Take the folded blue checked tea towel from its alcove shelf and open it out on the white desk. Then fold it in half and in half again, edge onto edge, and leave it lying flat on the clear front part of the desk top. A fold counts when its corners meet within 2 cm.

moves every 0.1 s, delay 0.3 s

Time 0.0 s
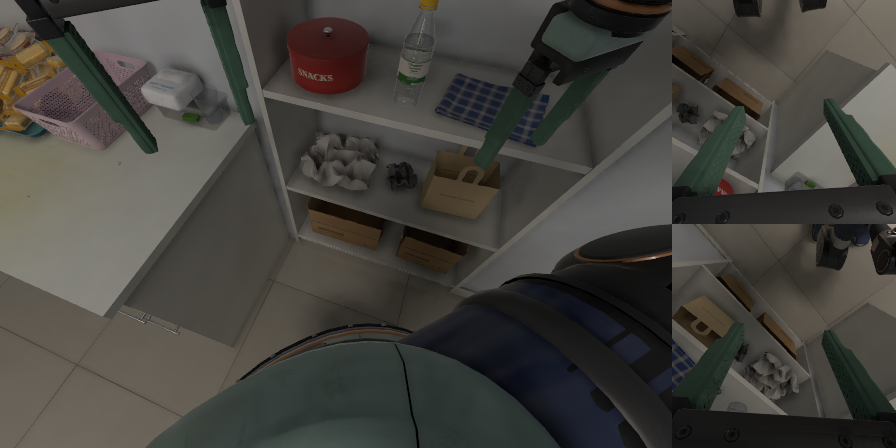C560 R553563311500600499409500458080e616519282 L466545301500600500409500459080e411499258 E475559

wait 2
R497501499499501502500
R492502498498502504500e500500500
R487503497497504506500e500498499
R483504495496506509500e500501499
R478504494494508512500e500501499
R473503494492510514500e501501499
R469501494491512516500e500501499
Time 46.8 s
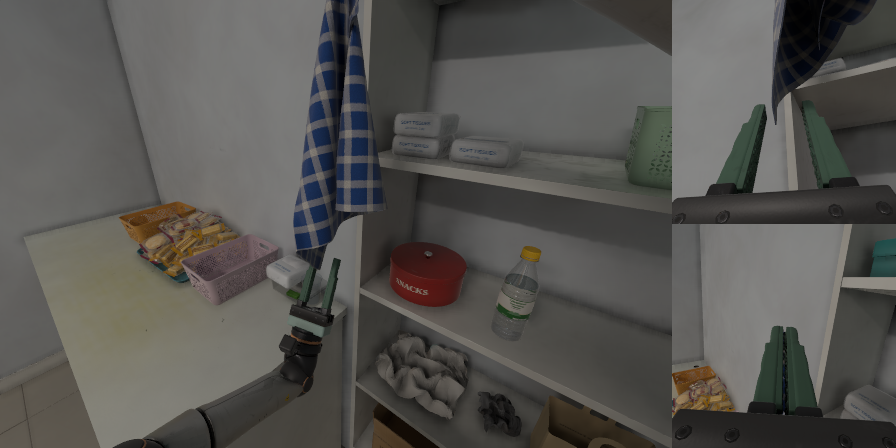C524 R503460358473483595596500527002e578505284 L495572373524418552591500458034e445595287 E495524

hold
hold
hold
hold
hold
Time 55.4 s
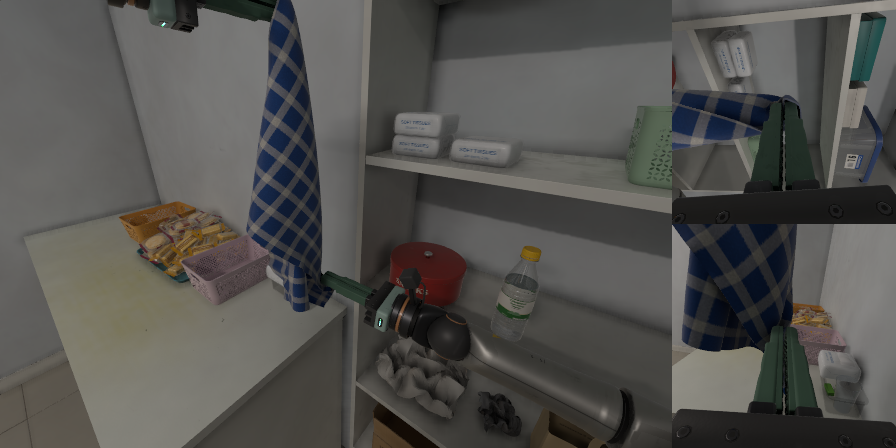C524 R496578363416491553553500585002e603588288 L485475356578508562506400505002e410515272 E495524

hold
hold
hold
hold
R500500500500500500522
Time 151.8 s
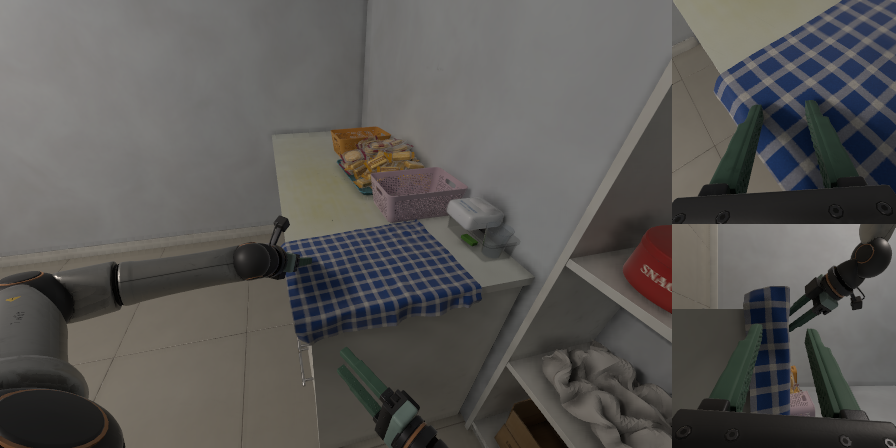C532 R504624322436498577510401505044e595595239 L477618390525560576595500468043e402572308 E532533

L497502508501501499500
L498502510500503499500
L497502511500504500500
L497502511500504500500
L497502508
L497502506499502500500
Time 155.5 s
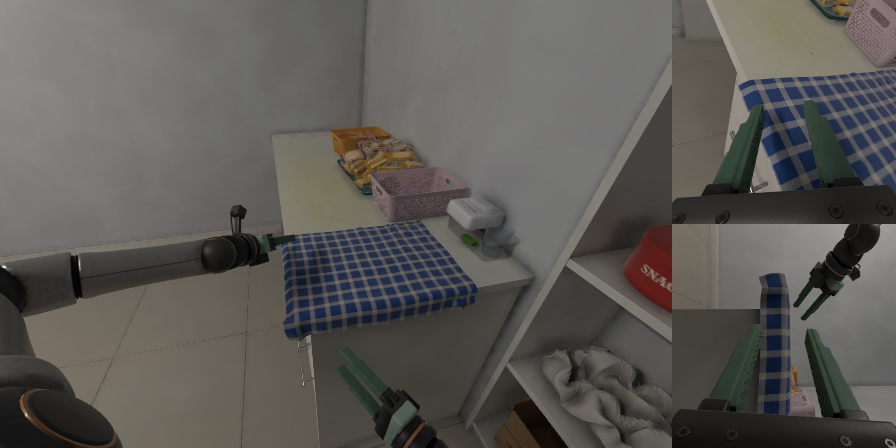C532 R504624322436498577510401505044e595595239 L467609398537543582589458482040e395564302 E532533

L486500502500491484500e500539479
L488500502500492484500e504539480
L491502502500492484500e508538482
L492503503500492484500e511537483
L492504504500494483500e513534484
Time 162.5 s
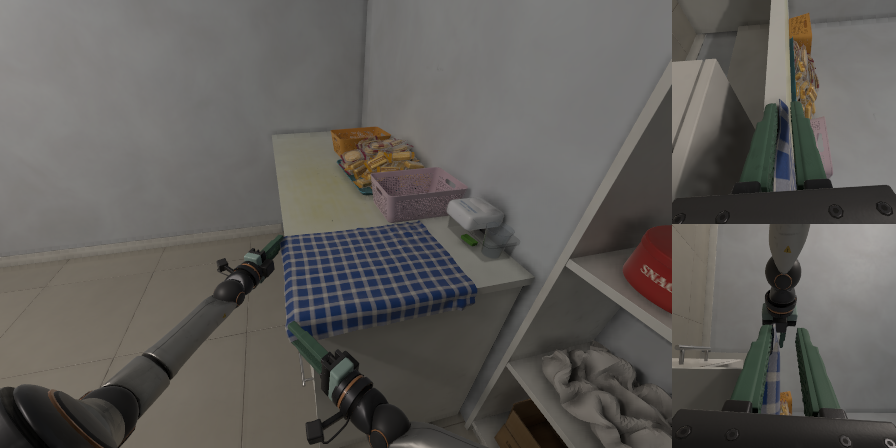C532 R479620335430498571507400503024e574595253 L460620415534503594500400503013e419611290 E532533

hold
R500500500500500500497
hold
hold
R500501502
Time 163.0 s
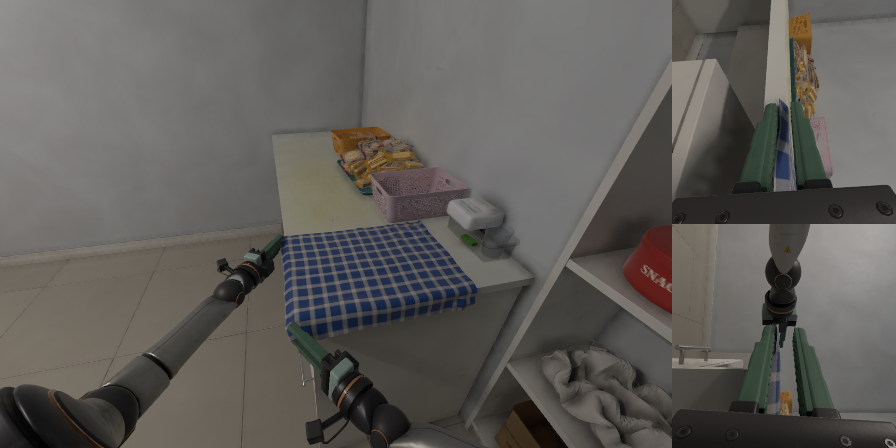C532 R479620335430498571507400503015e574595253 L460620415534503594500400503013e419611290 E532533

R500502504
R500501505
R500500505
hold
hold
R500500500
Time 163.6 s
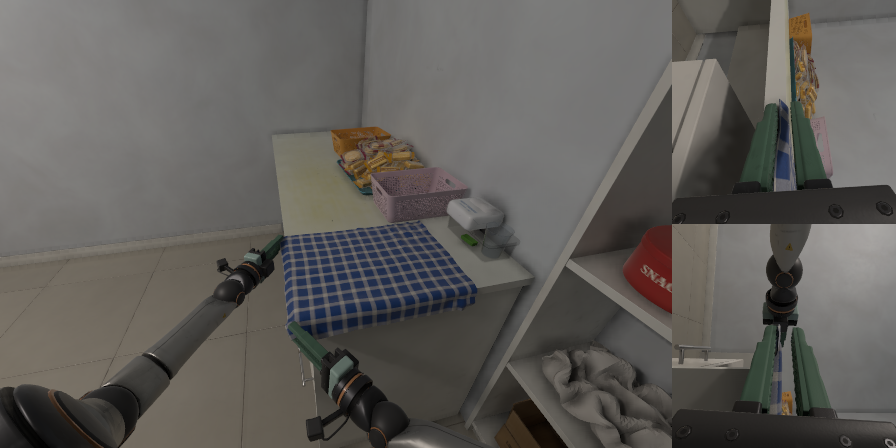C532 R479621337430497571507400503015e573594254 L460620415534503594500400503013e419611290 E532533

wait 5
R500500500500500500497 L500500500500500500497
R500500500500500500496
R500500500500500500497 L500500500500500500497
hold
R500500500500500500497 L500500500500500500497
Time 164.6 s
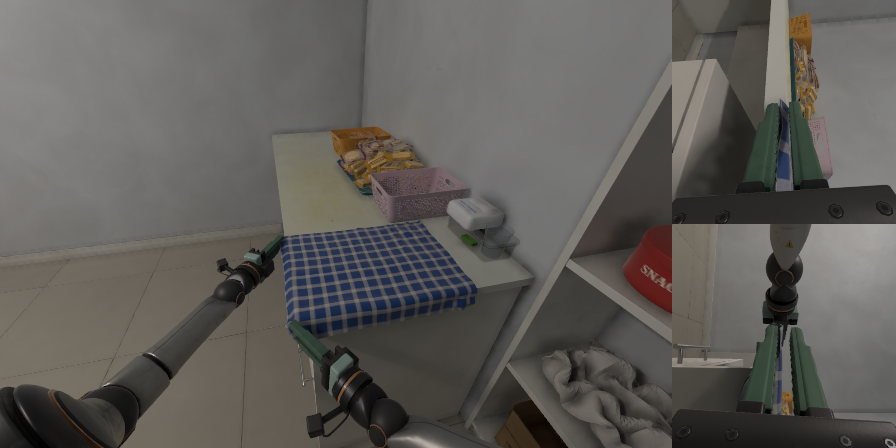C532 R479621337430497571507400503011e573594255 L460620415534503594500400503010e419611290 E532533

hold
hold
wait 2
R500492500499500501500 L500492500501500503508
R500483501497500503500 L500482500502500506500
R501474501496500504500 L499470501503500509500
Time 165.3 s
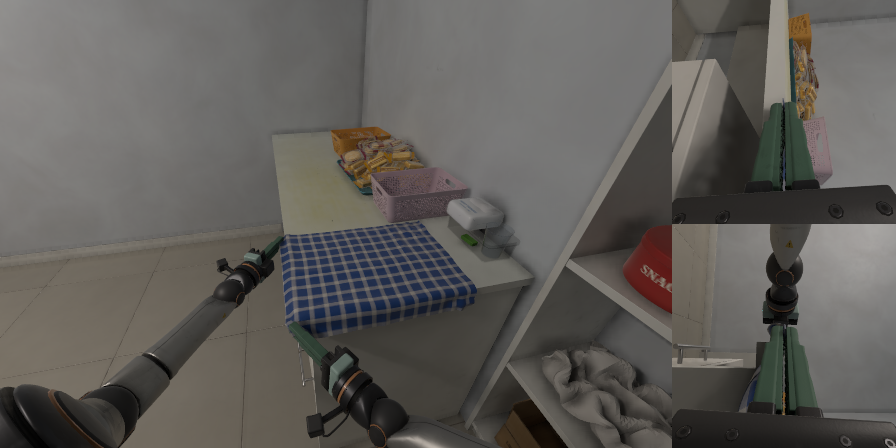C532 R479621337430497571507400503002e573594255 L460620415534503594500400503002e419611290 E532533

R501466502495500505500 L499463501504501511500
R501457502492500508500e512482506 L499455501505502514500e495495504
R501452502490501511500e512472511 L499451502506502516500e492490508
R500449502489502513500 L500449503507502516500e486482513
R500449502488502514500 L500448503507503516500e481475516
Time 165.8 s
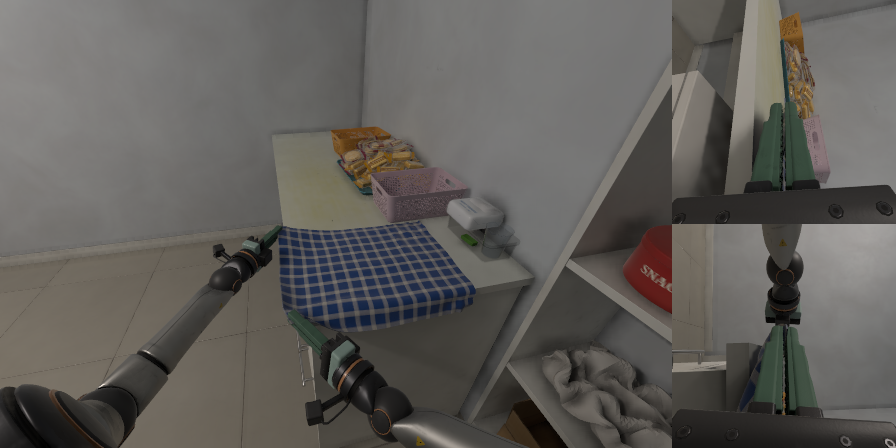C532 R480608338430498571514402510002e578589255 L460606415534503594516401497002e418610290 E532533

R500450502488502514500 L500450503506503516500e480471516
R501449503488503513500 L500450503506503517500e479465517
R501449503490503511500 L500449504506503514500e481462517
R501450503492502509500 L500450504505503510500e484461516
R501450504494502507500 L500450505503503507500e487460515
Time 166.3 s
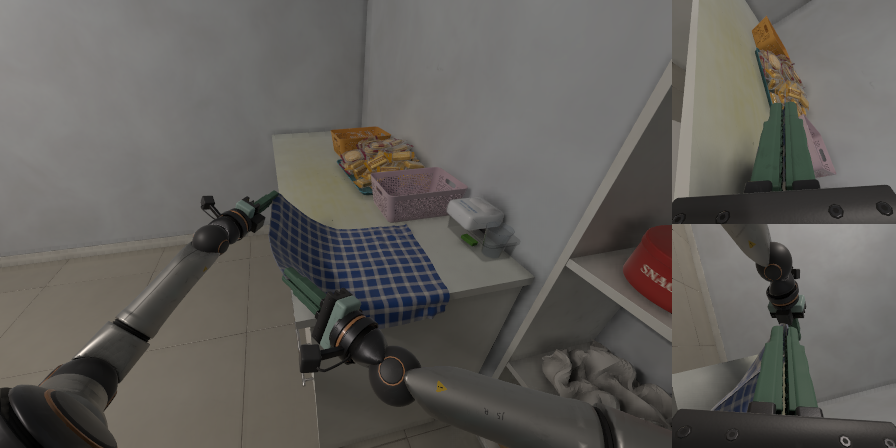C532 R480580339433497575538412530002e582568262 L460578416537503593545412484002e409596299 E532533

R501449505496503505500 L501449505503503506500e490459514
R501450505497503505500 L501450505503503505500e494462513
R502451505497503505500 L500450505502502505500
R502452505497503504500 L500451504502502505500
R502453504497502504500 L502452504503503505500
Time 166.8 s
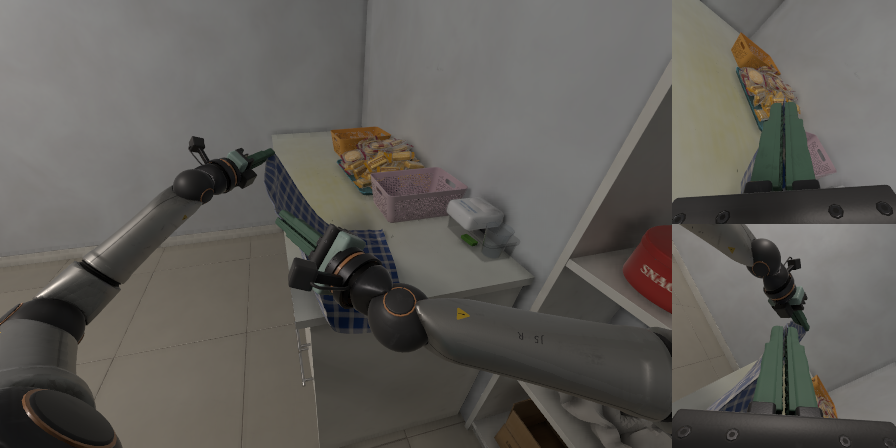C532 R480552341438498578550422538002e581545263 L460550418542502591558423475002e403574307 E532533

R501457503497502504500 L503456504502503504500
R502462503498502503500 L503460503502502502500
R502466502499502501500 L502464501501501501500
R502468501500502500500 L502467501
R502473500 L502472500501500500500
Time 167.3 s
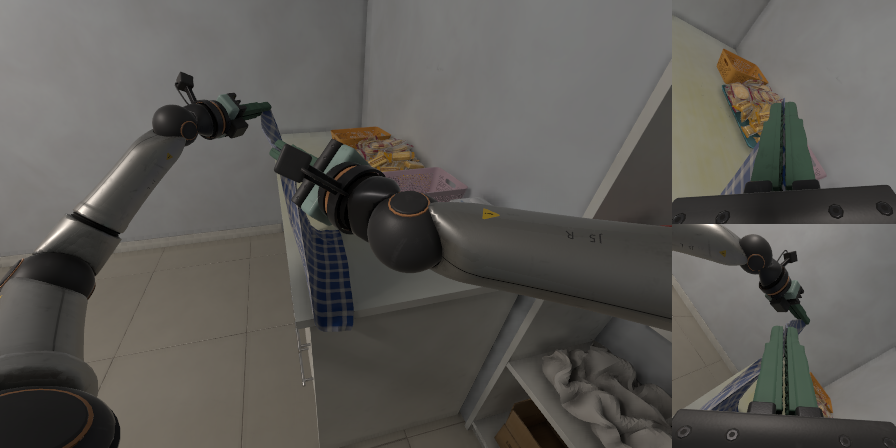C532 R481528343441498581558429540002e577524259 L461526420545503589563428470002e410566316 E532533

R502477500500501500500 L501476500501500500500
R502480500500501500500 L501480500
R501484501500501500500 L501484500500501500500
R501489501500501500500 L501488501
R500492500 L501491500
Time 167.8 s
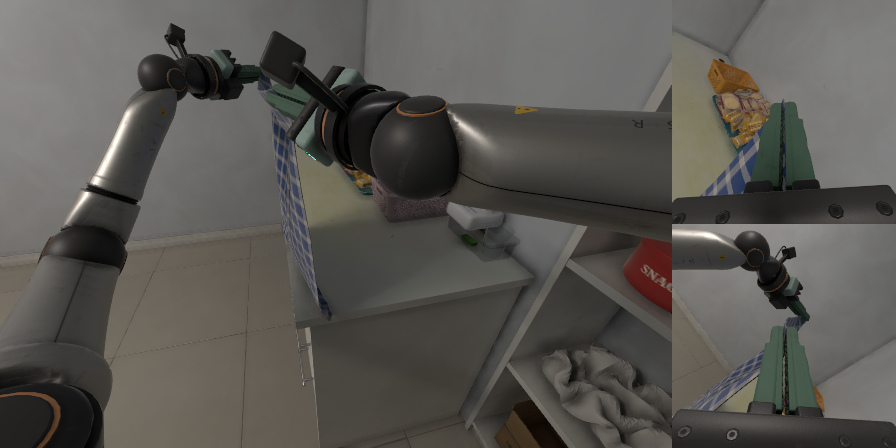C532 R482512343444498583560430539002e574512252 L461510420546503589564429469002e418560322 E532533

R500495499
L500499500
hold
hold
hold
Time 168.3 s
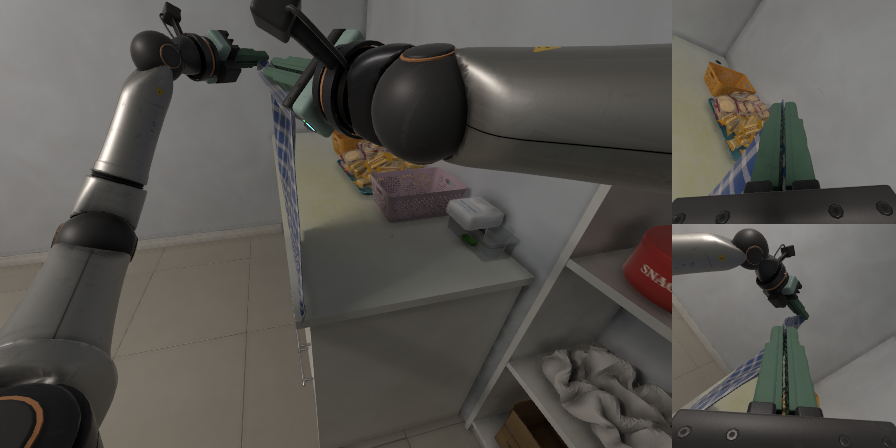C532 R482507343445498583560430538002e572508250 L461505420547503588563429469002e420558323 E532533

hold
hold
hold
hold
hold
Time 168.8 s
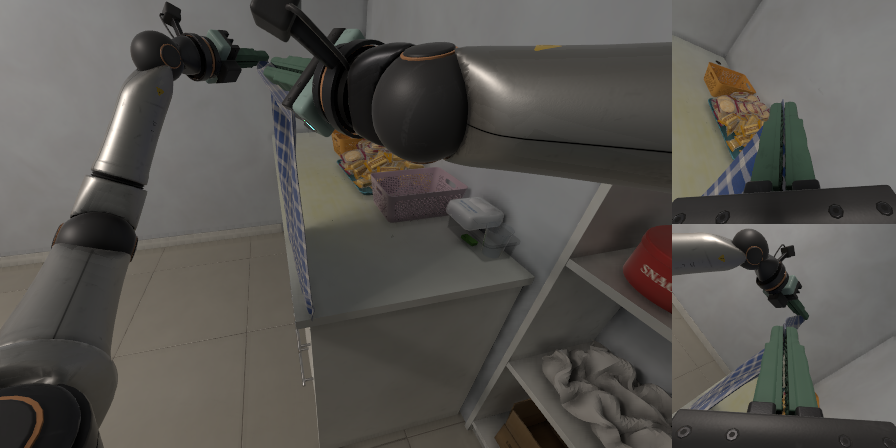C532 R482507343445498583560429538002e572508250 L461505420547503588563429469002e420558323 E532533

hold
hold
hold
hold
hold
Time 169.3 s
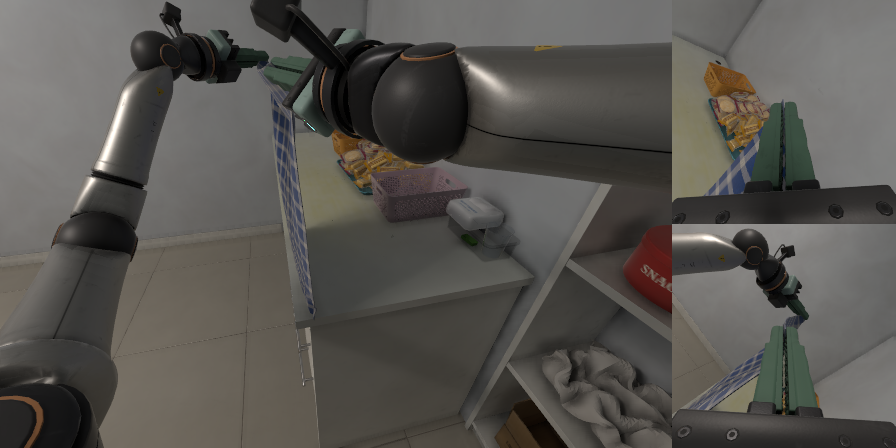C532 R482507343445498583560430538002e572509250 L461505420547503588563429469002e420558323 E532533

hold
hold
hold
hold
hold
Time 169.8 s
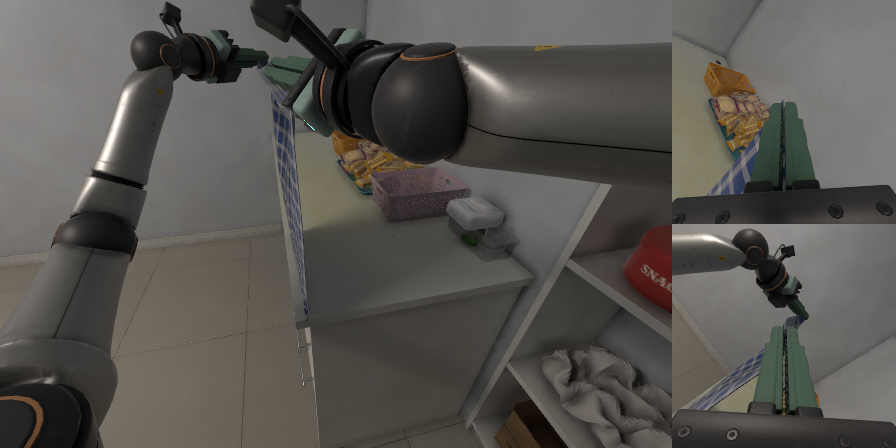C532 R482507343445498583560430538002e572509250 L461505420547503588563429469002e420558323 E532533

hold
hold
hold
hold
hold
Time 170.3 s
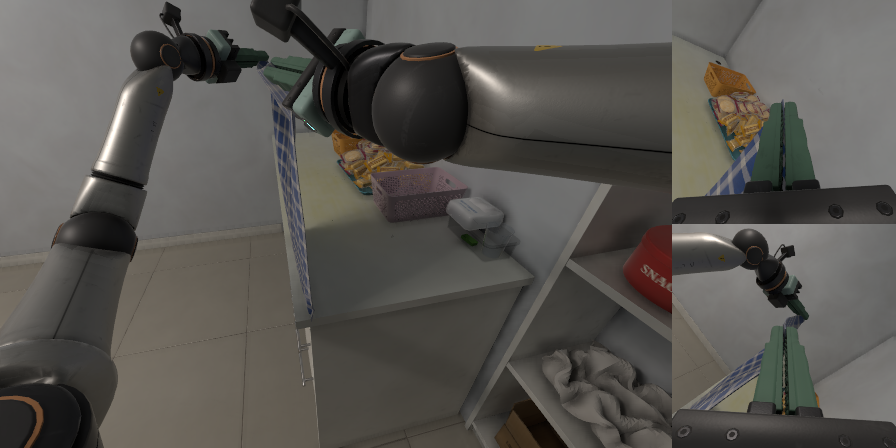C532 R482507343445498583560429538002e572509250 L461505420547503588563429469002e420558323 E532533

hold
hold
hold
hold
hold
hold
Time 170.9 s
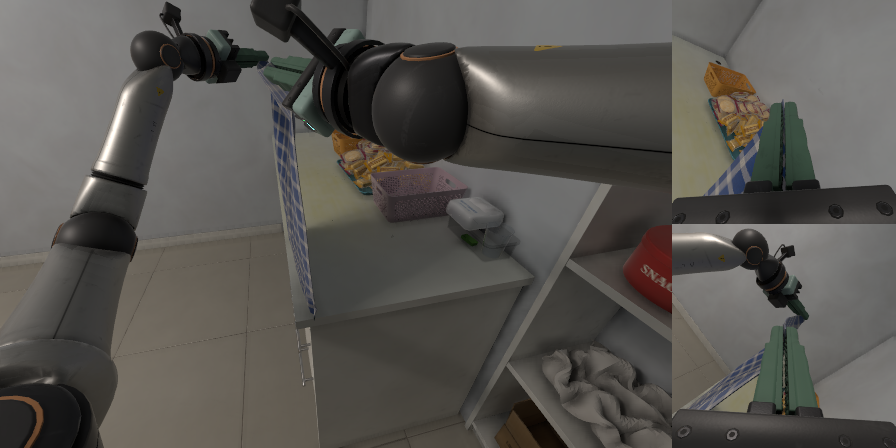C532 R482507343445498583560429538002e572509250 L461505420547503588563429469002e420558323 E532533

hold
hold
hold
hold
hold
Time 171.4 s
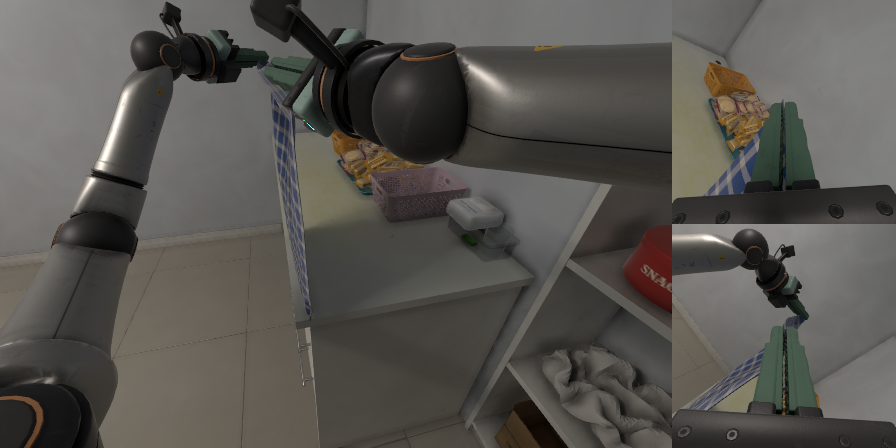C532 R482507343445498583560429538002e572509250 L461505420547503588563429469002e420558323 E532533

hold
hold
hold
hold
hold
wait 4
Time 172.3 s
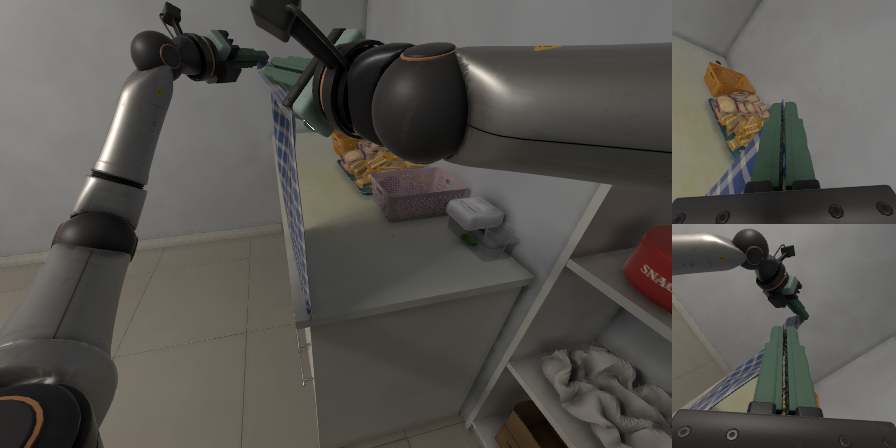C532 R482507343445498583560429538002e572509250 L461505420547503588563429469002e420558323 E532533

hold
hold
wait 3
R509505502 L509504502
R519511505 L520510505
R528517507500501500500e524519504 L531517507
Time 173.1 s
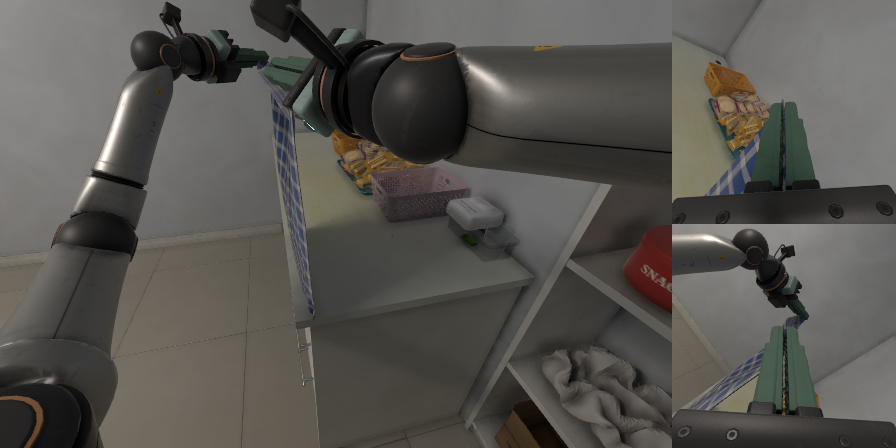C532 R482507343445498583560429538002e572509250 L461505420547503588563429469002e420558323 E532533

R532521508500502500500 L535521508500501500500
R534523508500502500500 L535523508
R534525508500502500500 L535525508500501500500
R534527508500503500500 L535526507500502500500
R533528508500503500500 L534528507
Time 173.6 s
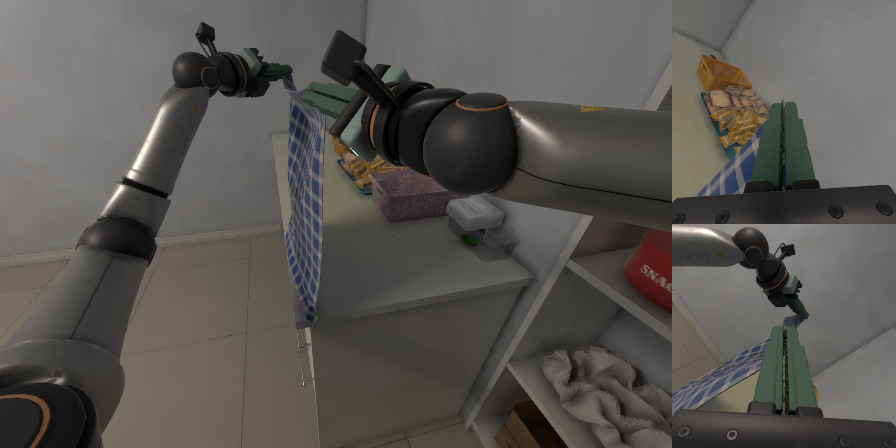C532 R497517347446497584561429536002e584518252 L477514424547503588563429468002e426562326 E532533

R532529507499502500500 L532529507500501500500
R531529507499502500500 L531529507
R530530507500503500500 L530530507
R530532507500504500500 L530531506
R528532507500504500500 L529532506
